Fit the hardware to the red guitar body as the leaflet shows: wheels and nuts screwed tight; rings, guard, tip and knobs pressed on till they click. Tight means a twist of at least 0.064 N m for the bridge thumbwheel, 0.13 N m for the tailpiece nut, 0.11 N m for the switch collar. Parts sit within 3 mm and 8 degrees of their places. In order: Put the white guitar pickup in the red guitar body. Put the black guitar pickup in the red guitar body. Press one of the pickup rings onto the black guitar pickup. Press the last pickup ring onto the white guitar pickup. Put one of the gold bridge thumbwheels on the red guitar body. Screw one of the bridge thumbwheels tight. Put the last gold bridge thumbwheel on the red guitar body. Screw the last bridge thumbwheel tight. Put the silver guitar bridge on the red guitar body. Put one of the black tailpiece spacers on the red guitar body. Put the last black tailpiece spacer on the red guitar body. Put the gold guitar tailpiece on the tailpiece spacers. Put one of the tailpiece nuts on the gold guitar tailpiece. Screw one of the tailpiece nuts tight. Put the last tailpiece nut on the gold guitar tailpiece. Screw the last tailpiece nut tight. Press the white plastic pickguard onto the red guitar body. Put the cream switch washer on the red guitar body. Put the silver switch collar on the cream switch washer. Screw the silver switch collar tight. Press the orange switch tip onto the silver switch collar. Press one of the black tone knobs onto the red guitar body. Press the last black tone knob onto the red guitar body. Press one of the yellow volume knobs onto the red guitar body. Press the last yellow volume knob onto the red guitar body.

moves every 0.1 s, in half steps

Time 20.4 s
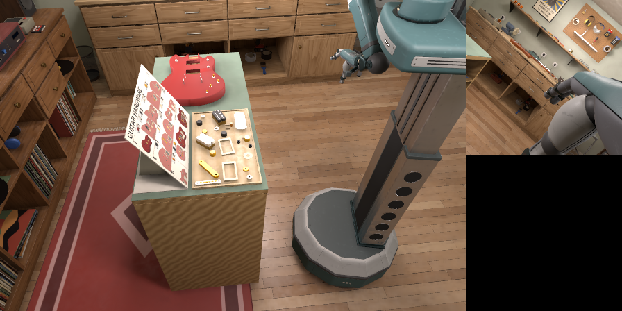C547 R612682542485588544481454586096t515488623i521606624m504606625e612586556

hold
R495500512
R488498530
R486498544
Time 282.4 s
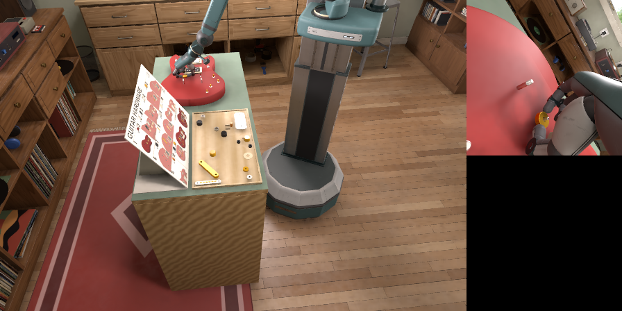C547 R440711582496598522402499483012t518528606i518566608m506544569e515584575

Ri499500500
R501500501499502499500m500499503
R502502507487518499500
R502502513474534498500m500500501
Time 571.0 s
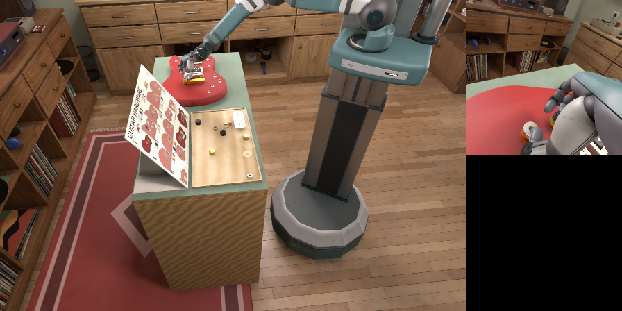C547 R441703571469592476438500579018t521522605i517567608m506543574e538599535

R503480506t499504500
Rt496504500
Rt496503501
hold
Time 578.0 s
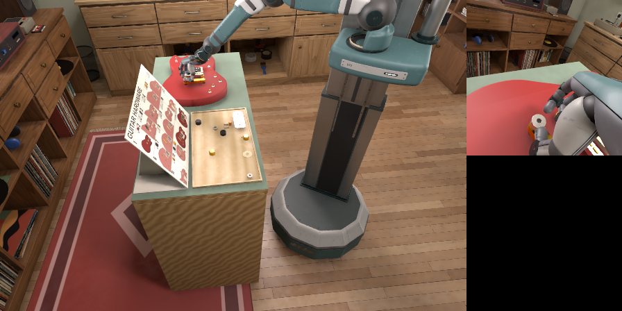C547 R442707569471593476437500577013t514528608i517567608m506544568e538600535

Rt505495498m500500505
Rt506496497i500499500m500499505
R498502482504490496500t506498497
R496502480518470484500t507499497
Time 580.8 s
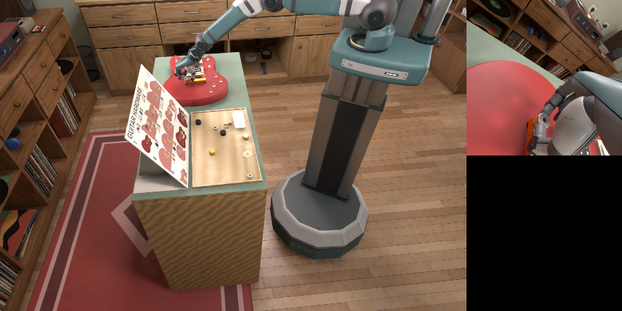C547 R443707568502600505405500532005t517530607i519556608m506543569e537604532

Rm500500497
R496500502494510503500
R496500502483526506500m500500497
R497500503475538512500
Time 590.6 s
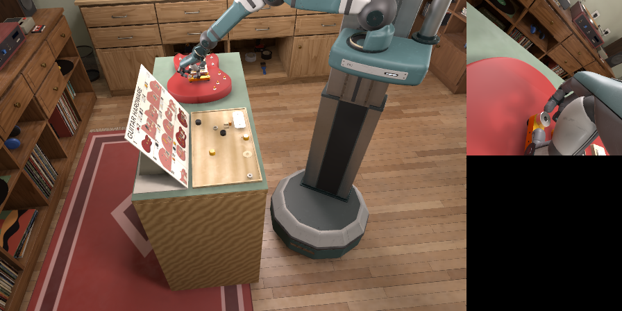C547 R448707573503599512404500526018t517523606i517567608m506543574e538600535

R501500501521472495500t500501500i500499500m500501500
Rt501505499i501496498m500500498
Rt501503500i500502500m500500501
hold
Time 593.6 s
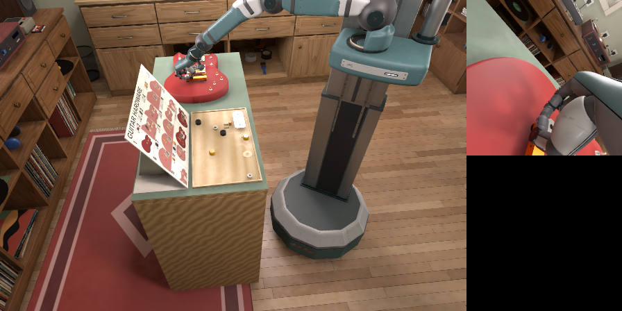C547 R442708572503597522401500511000t521540603i519551606m506545563e537605533

R494492503
Rt498510495i502490494
Rt498511495i502490494
R496494504500500500500
Ri502489493
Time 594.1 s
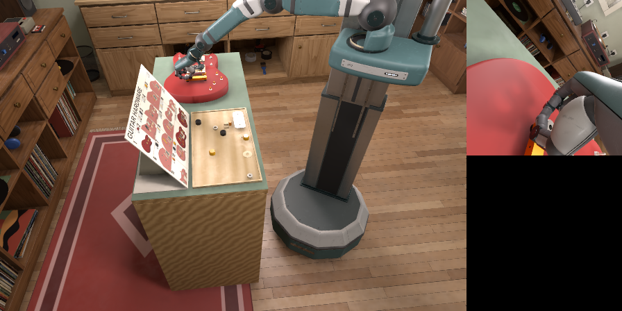C547 R442707572503597522401500511000t521541605i520551607m506545563e537605533

Rt498512493
Rt499512493
R497496500t499511494
R496496499t498504498i501498496m500500503
R496496496t496492501i498511500m500500507
R495494493500498500500t496485502i498518500m500499510
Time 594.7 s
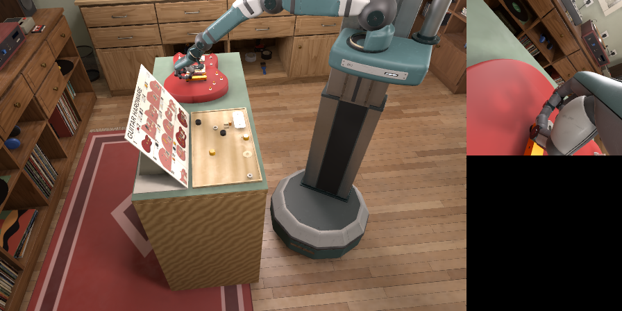C547 R442707572502597522401500511000t521540605i520553607m506544566e537605533

R497496492t496484503m500499508
Rt497487502i498510501m500500505
Rt499494499m500500502
Rt500499499
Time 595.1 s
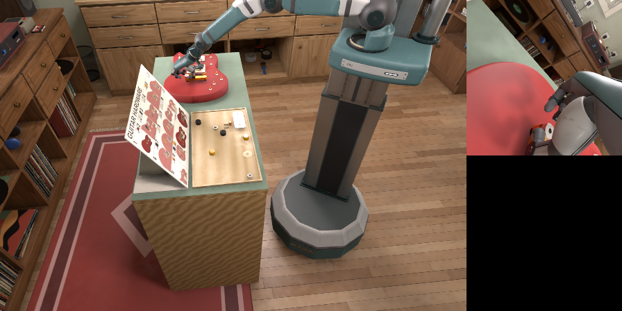C547 R441707571502597522401500510018t517523607i517569608m506544574e537605532

hold
hold
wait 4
R501500501
R502500504
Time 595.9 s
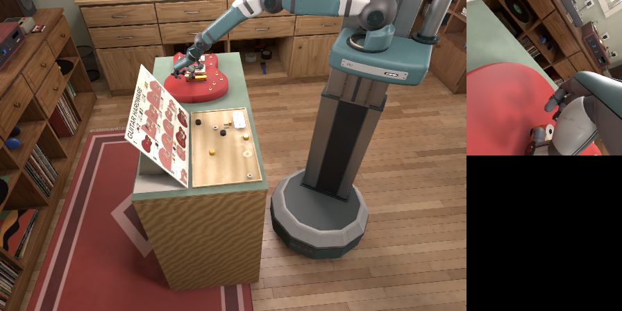C547 R441707571502597522401500510017t517524606i517570608m506544574e537605532

hold
hold
hold
R505500510490514502500t500501500i500499500
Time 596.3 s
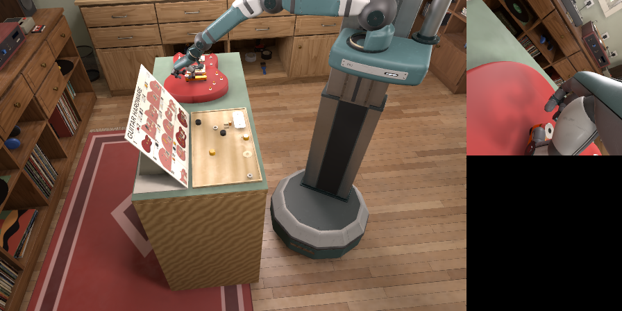C547 R442707572503598522401500511017t517524606i517570608m506544574e537605532

R509500519483526504500t500505499i501495498m500500499
R511500524480530504500t500503500i500497500m499500500
R509502517483526504500t501505498i501495498m500500499
R506502508489516503500t501510496i502491496m500500497
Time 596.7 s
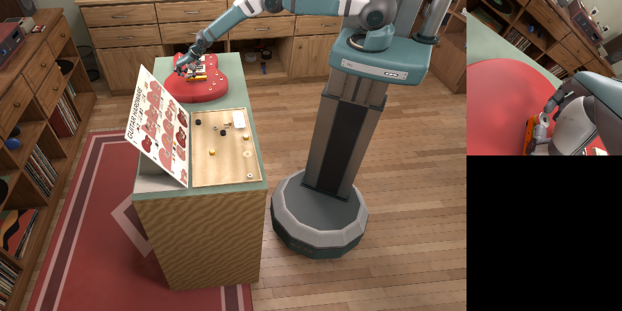C547 R443707575503599510404500529012t517528606i517566607m506543574e538606535

R502500504t501511496i502489495
Rt500497501i499503502m500500502
Rt499495502i498506503m500500502
Rt500499501i500501502m500500503
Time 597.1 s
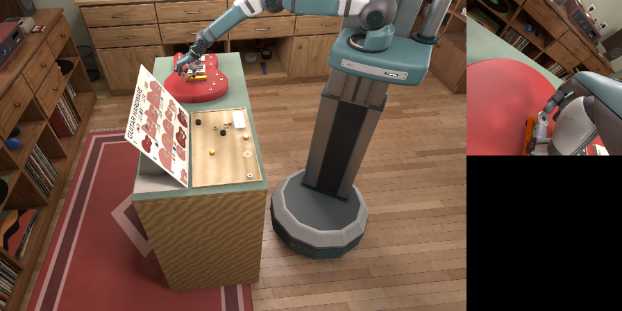C547 R443707575503600508405500531012t517528606i517566608m506543573e538606535

R500500503500500500500t500508498i501491497m500500498
Rt502516494i503484493m500500497
R500498503t502516492i503486492
Rt502517492i503487493m500500497
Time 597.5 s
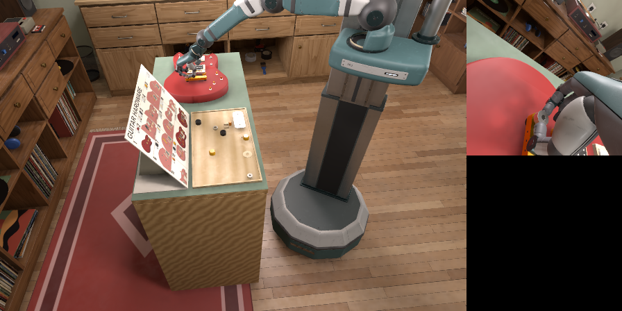C547 R444707576503600508405500531006t518531606i519560606m506543571e538606535

R497498500m500500497
Rm500500497
Ri497486491m500500497
Rm500500497
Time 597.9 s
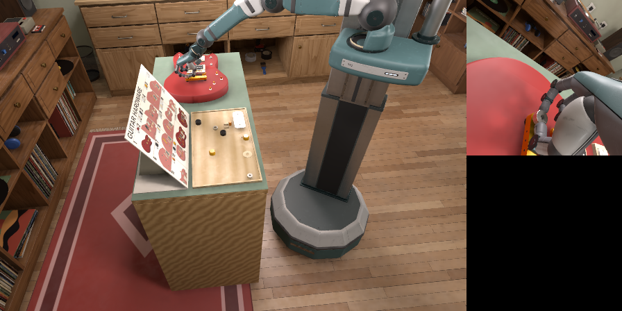C547 R444707575503600508405500531005t516532607i521560607m506544567e538606535

R497500497
Ri502486492m500500497
R500500503
hold
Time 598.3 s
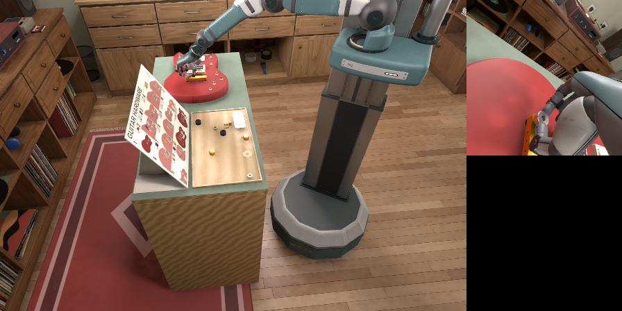C547 R444707575502600508405500531005t516532607i518560607m506544564e538606535

Rt505516491m500501499
R500500503500502500500
R500500503493510502500
R500500503487518505500
R500500503486522506500
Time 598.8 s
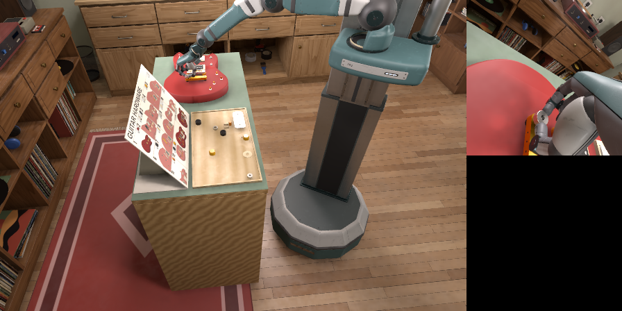C547 R444707575502600505406500535006t516532607i518560607m506544563e538605535

R500500500485524508500
R499500499485524508500
R499500499486522506500
R499500499490514505500
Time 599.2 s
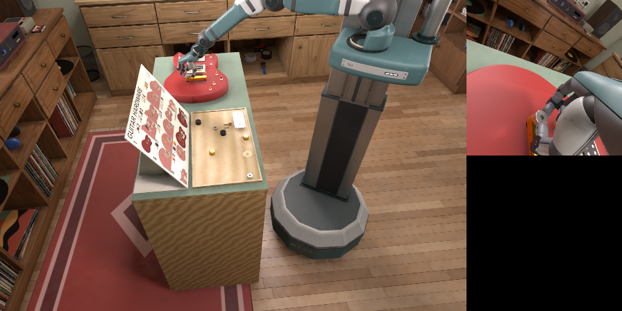C547 R444707575496600494414500551005t515532607i518560607m506544563e538605536

hold
hold
R497500497494510503500
R497500497489518509500
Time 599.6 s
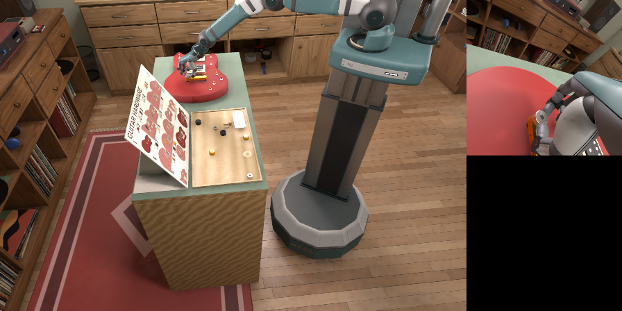C547 R444707575494599491417500555005t514532607i518560607m506544563e538604536

R497500497486524512500
R497500497486522512500
R496500496490514507500
Rt509516490m500501500
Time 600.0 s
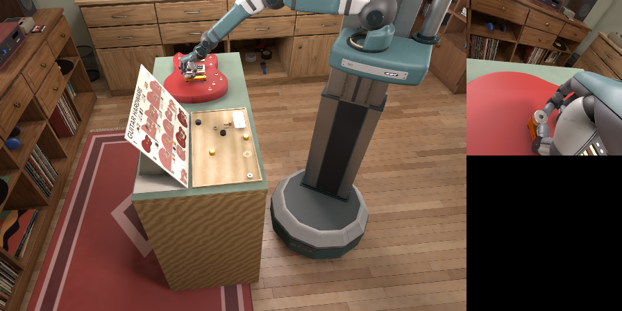C547 R444707575485598484426500567005t514533607i518560607m506544563e539603536

R497498497
R497498497500500500500
hold
Rt505511495i502491495
Rt501503499i500497499
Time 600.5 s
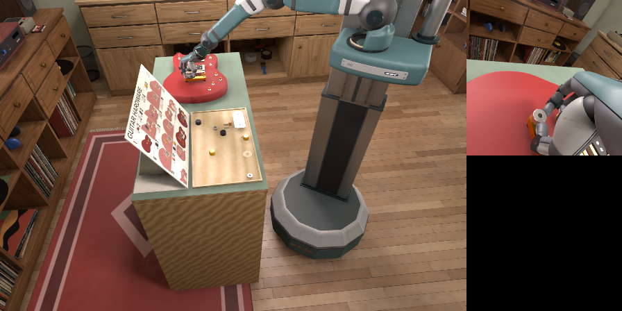C547 R444707575485597483426500567005t515533607i518560607m506545563e539603536

R497498497t500499500i500501500
Rt500496501i500504500
R500498500t500494501i499506500
R501500501t502493501i499507500m500499505
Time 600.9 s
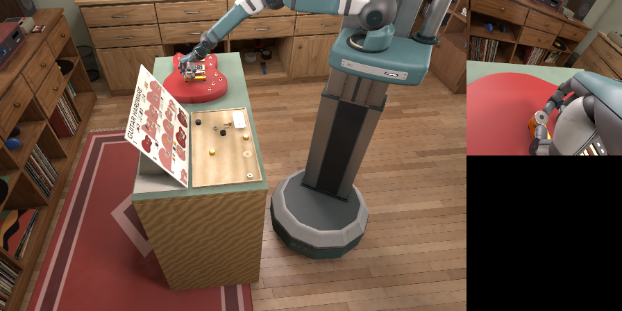C547 R443707574485597483426500567012t515528608i518564607m506545563e538603536

Rt502497499i499504500m500499506
Rm500500506
Rm500500506
Rm500499505
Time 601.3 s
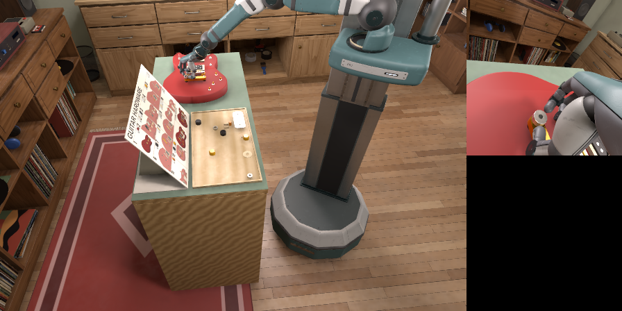C547 R443707574485597483426500567015t517526607i517567607m506544571e538603536

Rm500499504
hold
R500500500501496499500
R499500499510484493500
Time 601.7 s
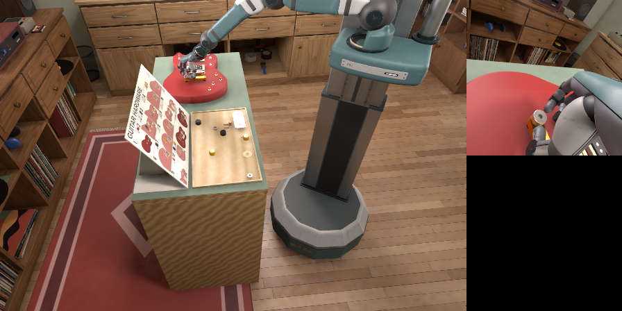C547 R444707575486598484424500566014t517526607i517567607m506543574e538603536

R496500496518470487500
R494498495522464485500
R494498495524462486500
R496498496522464488500
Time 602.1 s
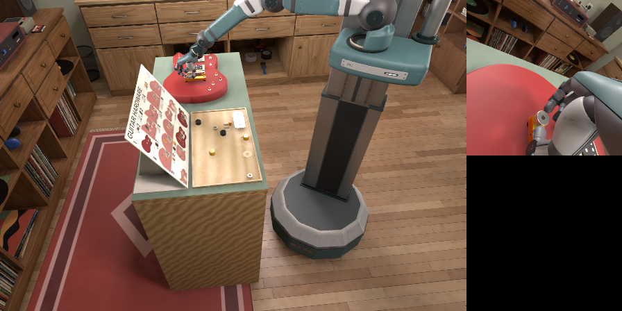C547 R443707574499600498410500544014t517526607i517567607m506543574e538605535

R497500497521468489500
R499500499514480494500
hold
hold
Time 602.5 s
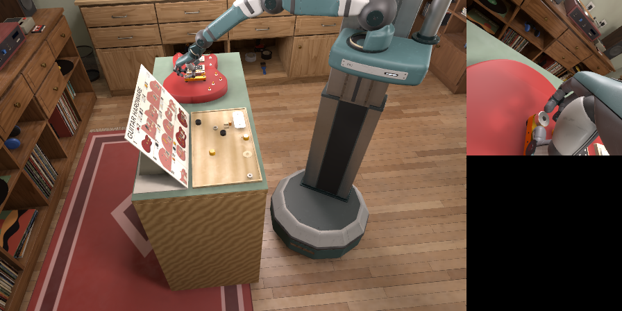C547 R443707574502600506406500533014t517526607i517567607m506543574e538606535

R501500499t501501500i500499500
Rt501505500i501495501
R500500497500500500500
R501500499i500495500
